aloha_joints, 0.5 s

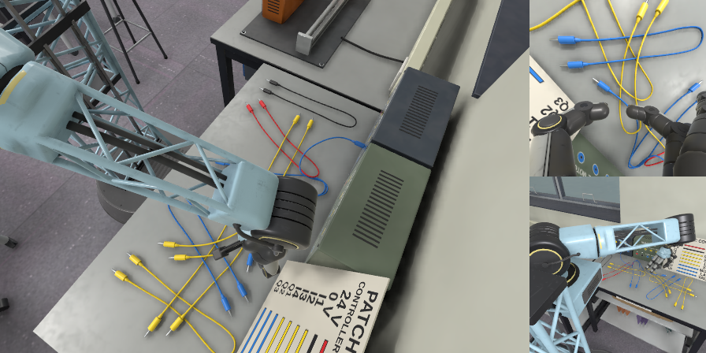R joints 52 92 58 67 -73 70 -127, 743 -318 78, -19 5 -98, -71 68 17, 25, tips 0 -25 158, 30 125 156, 0 23 160, -30 121 160. Torso joints 856. Camera 811 -469 712, -15 44 -89, 93 37 3
[0.912, 1.607, 1.006, 1.161, -1.269, 1.224, -2.221, 0.17, 0.000, -0.025, 0.158, 0.030, 0.125, 0.156, 0.000, 0.023, 0.160, -0.030, 0.121, 0.160, 0.856]

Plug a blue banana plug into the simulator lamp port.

[1.007, 1.600, 1.007, 1.253, -1.230, 1.039, -1.699, 0.17, 0.000, -0.026, 0.158, 0.030, 0.124, 0.157, 0.000, 0.024, 0.160, -0.030, 0.125, 0.157, 0.857]
